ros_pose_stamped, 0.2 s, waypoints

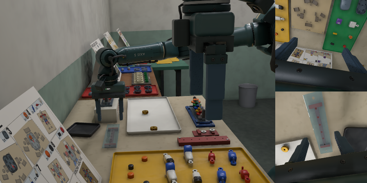R 632 -171 83, 0 0 -100, 100 3 0, 64. L 426 375 305, 0 0 -100, 0 100 0, 110. Base. Camera 514 790 429, 2 -97 -26, -100 -1 -4
right_pose: {position: {x: 0.6323, y: -0.1709, z: 0.0832}, orientation: {x: -0.697, y: -0.717, z: -0.001, w: 0.000}}
right_gripper: {position: 0.0638}
left_pose: {position: {x: 0.4257, y: 0.3755, z: 0.3053}, orientation: {x: 0.000, y: 1.000, z: 0.000, w: 0.000}}
left_gripper: {position: 0.1100}
base: {forward: 0.0000, left: 0.0000, turn_left: 0.000}

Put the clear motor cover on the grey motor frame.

right_pose: {position: {x: 0.6329, y: -0.1711, z: 0.0831}, orientation: {x: -0.697, y: -0.717, z: -0.001, w: 0.000}}
left_pose: {position: {x: 0.4256, y: 0.3756, z: 0.3052}, orientation: {x: 0.000, y: 1.000, z: 0.000, w: 0.000}}
base: {forward: 0.0000, left: -0.0002, turn_left: 0.000}
